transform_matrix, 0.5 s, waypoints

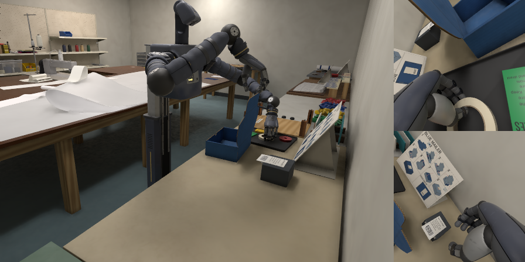R 520 -201 1175, 0 0 -100, 91 42 0, 31, tips 15 24 124, 21 70 125, 4 70 126, -13 71 121, -28 72 109. L 494 237 821, 0 0 -100, -26 97 0, 10, tips 15 -33 125, 21 -59 126, 4 -58 125, -12 -53 122, -28 -55 109. Base. Camera 828 -1177 1347, -46 82 -34, 86 50 3
right matrix: -0.422 0.907 0.001 0.520 0.907 0.422 0.000 -0.201 0.000 0.001 -1.000 1.175; gripper: 0.031; thumb: 0.015 0.024 0.124; index: 0.021 0.070 0.125; middle: 0.004 0.070 0.126; ring: -0.013 0.071 0.121; little: -0.028 0.072 0.109
left matrix: -0.966 -0.260 0.000 0.494 -0.260 0.966 0.000 0.237 0.000 0.000 -1.000 0.821; gripper: 0.010; thumb: 0.015 -0.033 0.125; index: 0.021 -0.059 0.126; middle: 0.004 -0.058 0.125; ring: -0.012 -0.053 0.122; little: -0.028 -0.055 0.109
base: 0.000 0.000 0.000

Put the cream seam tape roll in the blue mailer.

right matrix: -0.422 0.907 0.000 0.520 0.907 0.422 0.000 -0.201 0.000 0.000 -1.000 1.175; ring: -0.012 0.071 0.121
left matrix: -0.966 -0.260 0.002 0.494 -0.260 0.966 0.001 0.237 -0.002 0.000 -1.000 0.877; gripper: 0.000; thumb: 0.016 -0.046 0.121; index: 0.020 -0.050 0.123; middle: 0.004 -0.054 0.124; ring: -0.013 -0.051 0.121; little: -0.028 -0.056 0.109
